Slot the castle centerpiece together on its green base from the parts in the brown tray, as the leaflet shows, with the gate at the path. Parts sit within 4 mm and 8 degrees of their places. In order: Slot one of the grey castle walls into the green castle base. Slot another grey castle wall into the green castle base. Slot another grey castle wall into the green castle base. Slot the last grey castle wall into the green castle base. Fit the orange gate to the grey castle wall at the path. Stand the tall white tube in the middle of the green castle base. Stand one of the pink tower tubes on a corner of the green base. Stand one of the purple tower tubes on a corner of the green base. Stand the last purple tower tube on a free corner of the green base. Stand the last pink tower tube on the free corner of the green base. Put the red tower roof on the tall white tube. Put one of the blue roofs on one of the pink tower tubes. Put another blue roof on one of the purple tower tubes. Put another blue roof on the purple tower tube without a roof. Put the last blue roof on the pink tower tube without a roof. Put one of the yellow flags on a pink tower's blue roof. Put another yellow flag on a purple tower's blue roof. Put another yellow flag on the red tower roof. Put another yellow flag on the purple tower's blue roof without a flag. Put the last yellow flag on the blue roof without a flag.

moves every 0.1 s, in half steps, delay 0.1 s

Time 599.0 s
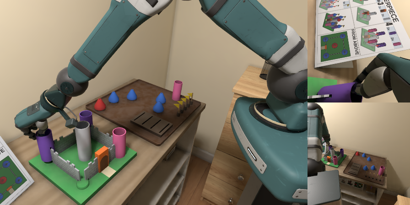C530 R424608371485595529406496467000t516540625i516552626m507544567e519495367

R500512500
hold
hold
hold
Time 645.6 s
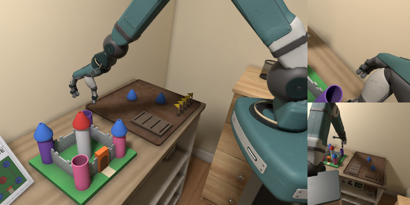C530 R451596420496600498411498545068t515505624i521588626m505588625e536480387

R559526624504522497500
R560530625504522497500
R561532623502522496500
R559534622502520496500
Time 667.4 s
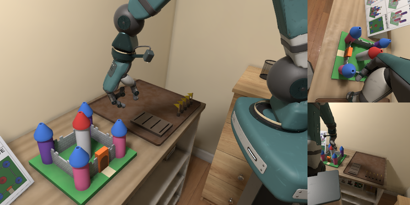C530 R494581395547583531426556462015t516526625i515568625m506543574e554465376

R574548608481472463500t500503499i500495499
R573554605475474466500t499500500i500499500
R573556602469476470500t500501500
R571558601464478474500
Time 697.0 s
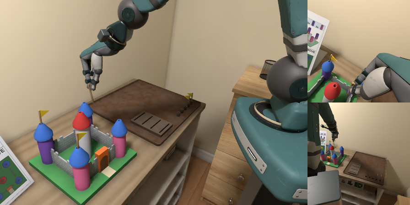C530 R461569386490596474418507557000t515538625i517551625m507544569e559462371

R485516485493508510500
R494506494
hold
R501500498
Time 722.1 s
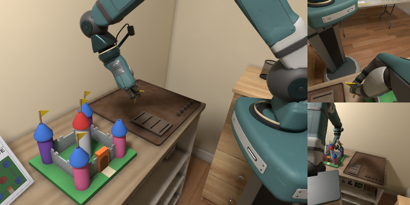C530 R494579399535581547540532414000t515539625i517553626m506544569e533480379

R460504447463444480500
R471510462472462485500
R484510480484480492500
hold
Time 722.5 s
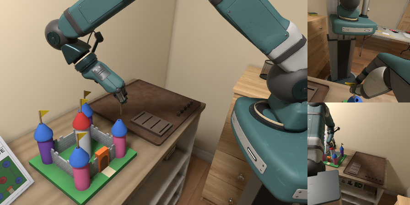C530 R485580386529588537576502435000t515539625i517553626m506544569e522491373

hold
hold
R500506500
R501512498
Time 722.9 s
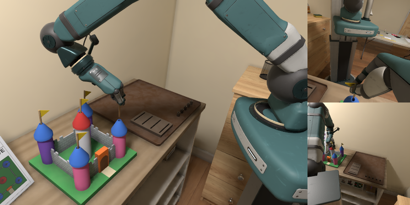C530 R485580386529588537577501436000t515539625i517553626m506544569e522491373

R501516498
R500516500
R500516500
R500518500
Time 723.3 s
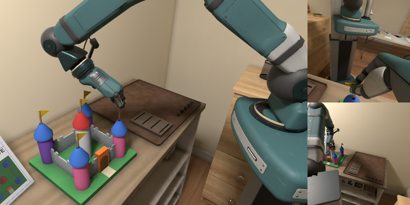C530 R485583386529588537577501436000t515539625i517553626m506544569e521492373

R500520500
R500522500
R500514500499500502500
hold
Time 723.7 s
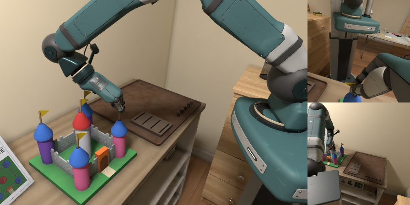C530 R485587386529588537577501436000t515539625i517553626m506544569e520494373

hold
hold
R500502500t501503499i500497499
Rt500501500i500499500
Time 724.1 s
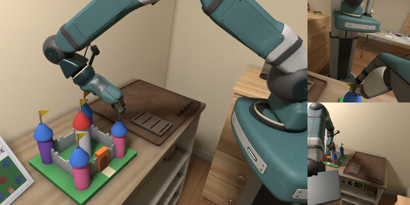C530 R485587386529589537577502436000t515539625i517553626m506544569e520494373

Rt500499500i500501500
Rt500497500i500503500
Rt500495499i499507500
Rt500492499i498513499m500500502
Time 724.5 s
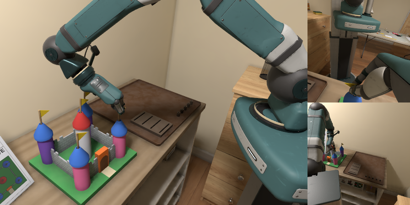C530 R485588386529589537577502436000t515536625i517552626m506544569e520494373

Rt500494499i498512499m500500504
Rt500498500i499505498m500500504
Ri500501500
Rm500500501
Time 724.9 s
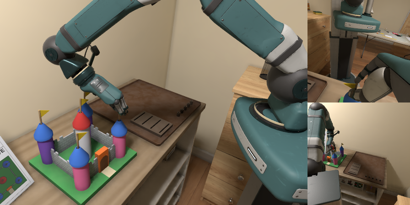C530 R485588386529589537577502436007t515531624i515562625m506544573e520494373

Rt500501500m500500501
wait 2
R500482500
R503460499t500494500i499506500
R513438498500500500500t500482500i499518500
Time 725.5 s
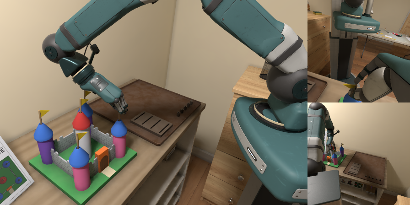C530 R485585386529589537577502436006t515532624i516562626m506544574e520493373

R526426494t500478500i500521500
R543424491t500484500
R556430489
R558442490501498498500
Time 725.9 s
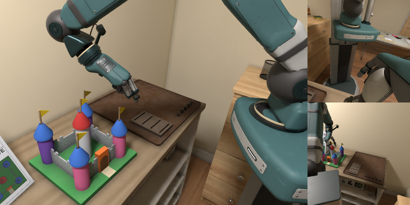C530 R493569384528589537577502437038t515510625i515583626m506544574e531480371

R548456491
R527476496
R509492500
hold
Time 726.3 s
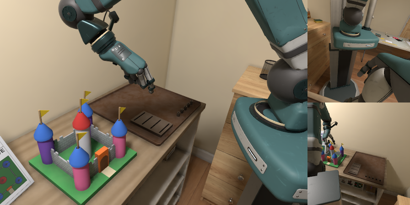C530 R499563382528588537578502437039t515509624i515584625m506544574e538474370

hold
R500500500500500500500
hold
hold
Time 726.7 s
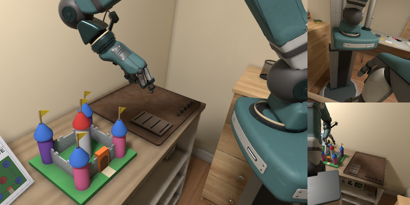C530 R499563383528588537578502437039t515509624i515584625m506544574e538475370

hold
hold
hold
hold
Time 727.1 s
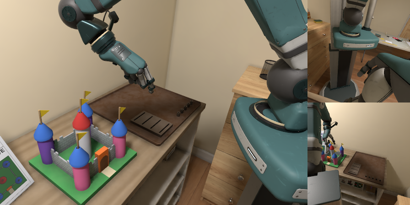C530 R499563383528588537578502437039t515509624i515584625m506544574e538475370

done
